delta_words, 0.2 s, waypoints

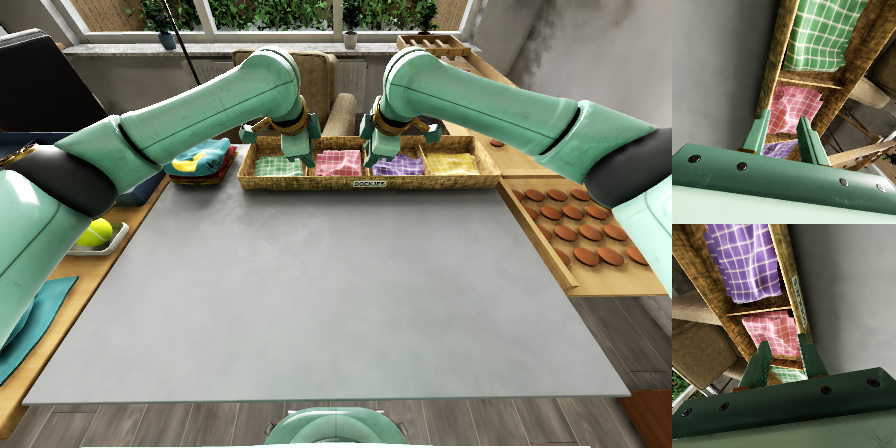R 79 315 459, -16 89 43, -6 43 -90, 36. L -63 313 457, 15 89 44, -9 -43 90, 36. Base. Head 0 52. Camera 1205, 0 78 62, 100 0 0

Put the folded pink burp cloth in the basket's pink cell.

R right 23 up 9 near 28 tipnear 3 open 11 L left 27 up 9 near 28 tipnear 3 tipleft 1 open 12 E500500
